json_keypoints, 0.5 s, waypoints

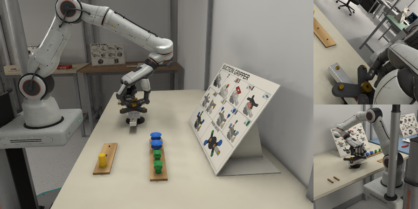R 482 -37 934, -11 -4 -99, -92 -37 11, 21, tips 24 36 154, 24 96 156, 9 61 103, -14 57 91, -31 56 81. Base. Camera 559 -978 1253, 3 95 -31, 100 -4 -2
{"arm": {"points": [494.9, -32.7, 1053.6, 501.1, -29.7, 932.0, 462.9, -44.8, 936.7], "thumb": [23.9, 36.0, 154.1], "index": [23.9, 96.2, 155.8], "middle": [9.2, 61.2, 102.8], "ring": [-13.8, 57.0, 91.0], "little": [-31.2, 56.3, 81.3]}, "base": [0.0, 0.0, 0.000]}

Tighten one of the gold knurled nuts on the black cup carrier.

{"arm": {"points": [487.4, -27.2, 1053.3, 491.4, -22.3, 931.9, 469.0, -54.0, 936.1], "thumb": [24.4, 37.8, 154.2], "index": [23.9, 93.7, 156.8], "middle": [9.2, 62.2, 105.5], "ring": [-13.8, 57.1, 93.8], "little": [-30.3, 55.6, 84.8]}, "base": [0.0, -0.2, 0.000]}
